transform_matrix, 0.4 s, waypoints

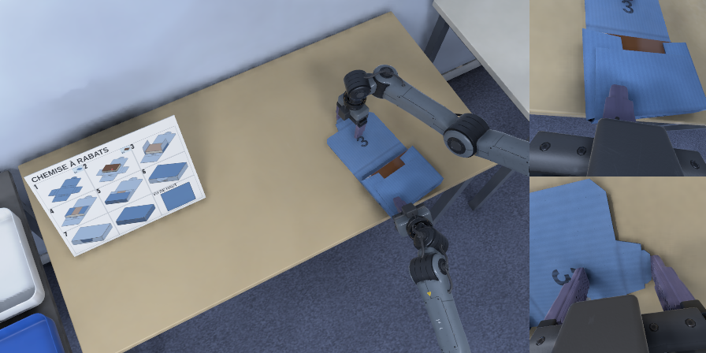R 570 -574 15, -3 4 -100, 68 -73 -5, 80. L 415 -299 55, 29 -75 -59, -87 -47 17, 0. Base. Camera 731 349 1520, 5 -42 -90, -99 -12 0
right matrix: 0.732 0.681 -0.033 0.570 0.682 -0.731 0.040 -0.574 0.003 -0.052 -0.999 0.015; gripper: 0.080
left matrix: 0.404 -0.868 0.290 0.415 -0.463 -0.467 -0.754 -0.299 0.789 0.170 -0.590 0.055; gripper: 0.000
base: 0.000 0.000 0.000

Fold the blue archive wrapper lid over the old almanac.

right matrix: 0.732 0.682 0.000 0.567 0.682 -0.732 0.002 -0.572 0.001 -0.001 -1.000 0.009
left matrix: 0.411 -0.863 0.294 0.414 -0.461 -0.475 -0.749 -0.298 0.786 0.172 -0.593 0.049
